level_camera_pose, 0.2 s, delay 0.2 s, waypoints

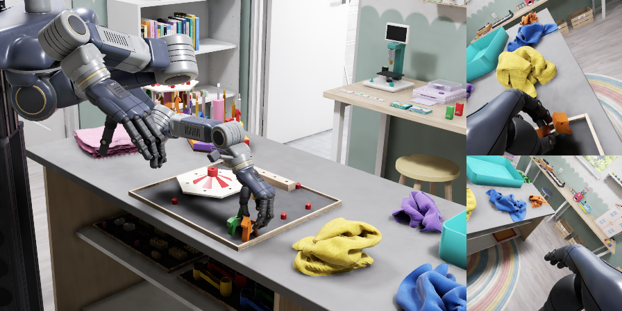R -175 431 1146, 1 100 0, 93 -1 -37, 96, tips 15 -12 123, 21 106 124, 4 106 125, -13 107 122, -28 104 102. L 66 770 1559, -10 98 -15, -84 0 54, 13, tips 15 -31 125, 24 -59 126, 7 -60 126, -10 -41 66, -22 -40 59. Base. Camera 816, 1 35 94, 100 -2 0
R456608536501600500593499463096t500500500i500500500m500500500r500500500l500500500 L516692640490598485416500554013t500500500i500500500m500500500r500500500l500500500 B500500500

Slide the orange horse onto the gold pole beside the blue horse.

R456608536500600500593500463096 L516688640491599486416500554000t502481494i498508497m499506497r500500498l501500497
